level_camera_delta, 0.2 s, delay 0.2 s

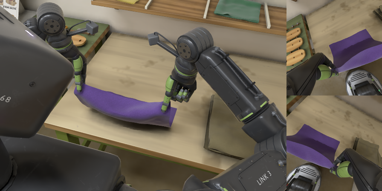R 82 522 515, -34 85 -39, 32 50 81, 0, tips 15 39 126, 16 54 126, 6 45 63, -10 43 56, -22 42 51. L -176 523 590, 8 85 -52, -15 -50 -85, 0, tips 15 -42 126, 17 -57 127, 6 -45 63, -10 -43 56, -22 -42 51. Base. Camera 696, 2 68 73, 100 -3 0

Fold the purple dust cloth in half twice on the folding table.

R503528511500501500501t501515495i502487495m500500501r500500500l500500500 L502527507500499500500t501484495i501515495m500500500r500500500l500500500 B500500500
